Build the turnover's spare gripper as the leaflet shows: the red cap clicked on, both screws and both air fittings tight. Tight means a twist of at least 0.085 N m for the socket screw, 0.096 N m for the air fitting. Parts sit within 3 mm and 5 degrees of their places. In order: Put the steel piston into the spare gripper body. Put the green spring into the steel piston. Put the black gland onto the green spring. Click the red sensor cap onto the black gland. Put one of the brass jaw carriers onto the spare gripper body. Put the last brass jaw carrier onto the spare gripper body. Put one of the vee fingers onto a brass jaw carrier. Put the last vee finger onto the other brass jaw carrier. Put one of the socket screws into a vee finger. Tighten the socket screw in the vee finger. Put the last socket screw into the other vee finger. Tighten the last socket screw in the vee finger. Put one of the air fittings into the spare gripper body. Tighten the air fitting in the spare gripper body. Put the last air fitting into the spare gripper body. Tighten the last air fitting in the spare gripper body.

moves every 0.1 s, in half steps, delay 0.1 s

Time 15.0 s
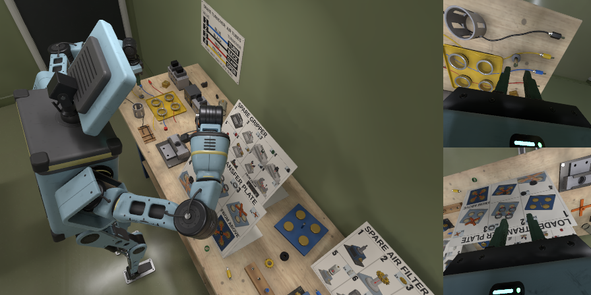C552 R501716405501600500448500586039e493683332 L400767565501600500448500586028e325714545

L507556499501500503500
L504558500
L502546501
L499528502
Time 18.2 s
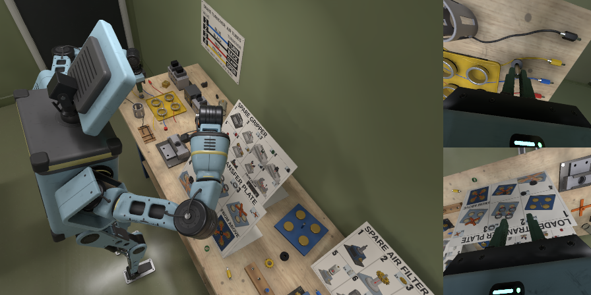C552 R501716405501600500448500586039e493683332 L401781565500600499448500585011e327717545

L500476500
L500448500
L500422500
L503406495
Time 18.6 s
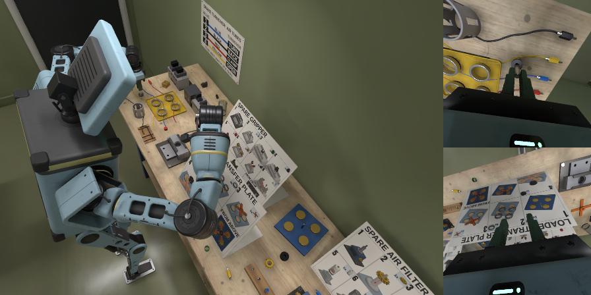C552 R501716405501600500448500586039e493683332 L401774565500600500448500585011e326715545

L516404472e511484505
L532414447
L551448422
L563482406500500500500
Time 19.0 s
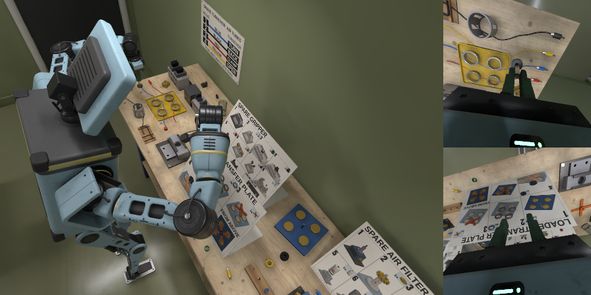C552 R501716405501600500448500586039e493683332 L405756559500600500448500585011e329713547

L568498400
L569500398
L568500395e591516504
L568500395e593498501
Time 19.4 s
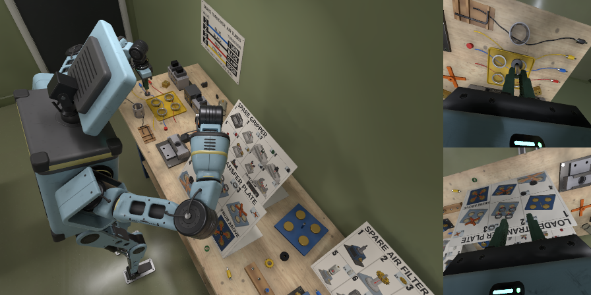C552 R501716405501600500448500586039e493683332 L421753535500600500448500585011e350719549

L568500395e597484496
L568502397e600480491
L567500399e604482483
L570498396e608478474
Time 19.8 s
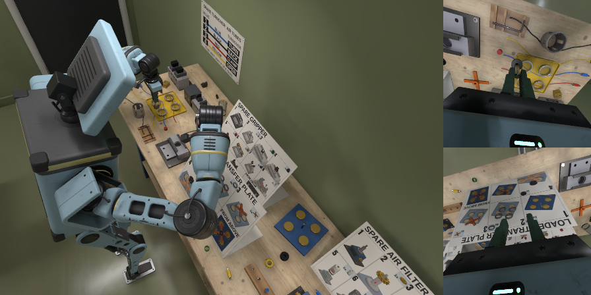C552 R501716405501600500448500586039e493683332 L434753515500600500448500585011e367717548

L570498396e608474465
L568498395e607482454
L568502397e604496446
L565504403e596500440
